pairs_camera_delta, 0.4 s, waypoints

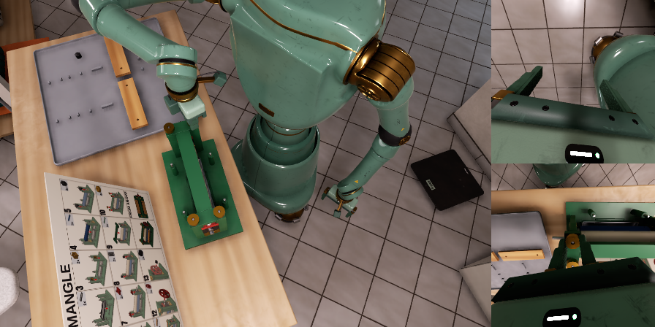R -138 -109 849, -2 42 91, 52 78 -35, 24. L 376 176 1398, -1 43 90, -77 -58 27, 110. Base. Camera 1765, 1 -42 -91

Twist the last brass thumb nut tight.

R: position x=+2 y=+0 z=+0 rotation rx=-0.7 ry=+23.3 rz=+49.7 grip=-24 | L: position x=-1 y=+0 z=+1 rotation rx=+0.6 ry=+0.1 rz=-0.1 | base forward=+0 left=+0 turn_left=+0.1
